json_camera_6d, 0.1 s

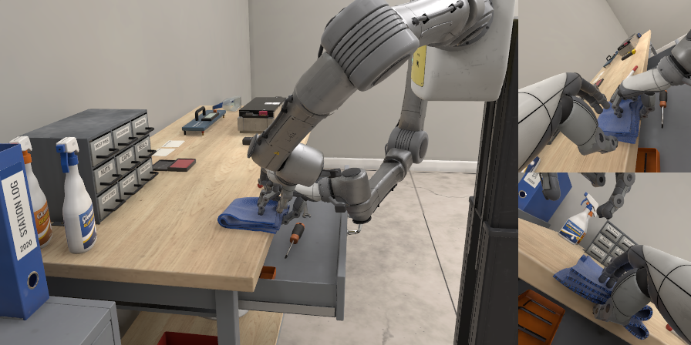R 33 116 1304, -60 72 35, -78 -62 -8, 38, tips 14 25 134, 26 79 135, 7 79 135, -11 44 67. L 43 60 1169, -11 74 67, 30 67 -68, 49, tips 13 -18 134, 25 -83 136, 7 -83 135, -11 -44 71. Camera 688, -3 -95 -32
{"right": {"position": [0.033, 0.116, 1.304], "rotation": [-0.163, 0.319, -0.934, -0.782, -0.619, -0.075], "gripper": 0.038, "thumb": [0.014, 0.025, 0.134], "index": [0.026, 0.079, 0.135], "middle": [0.007, 0.079, 0.135], "ring": [-0.011, 0.044, 0.067]}, "left": {"position": [0.043, 0.060, 1.169], "rotation": [0.949, -0.123, 0.291, 0.296, 0.666, -0.684], "gripper": 0.049, "thumb": [0.013, -0.018, 0.134], "index": [0.025, -0.083, 0.136], "middle": [0.007, -0.083, 0.135], "ring": [-0.011, -0.044, 0.071]}}

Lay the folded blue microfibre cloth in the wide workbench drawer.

{"right": {"position": [0.034, 0.115, 1.303], "rotation": [-0.164, 0.319, -0.934, -0.782, -0.618, -0.074], "gripper": 0.031, "thumb": [0.014, 0.029, 0.133], "index": [0.026, 0.076, 0.135], "middle": [0.007, 0.075, 0.134], "ring": [-0.011, 0.044, 0.067]}, "left": {"position": [0.043, 0.059, 1.169], "rotation": [0.949, -0.123, 0.289, 0.295, 0.666, -0.685], "gripper": 0.049, "thumb": [0.013, -0.018, 0.134], "index": [0.025, -0.083, 0.136], "middle": [0.007, -0.083, 0.135], "ring": [-0.011, -0.044, 0.071]}}
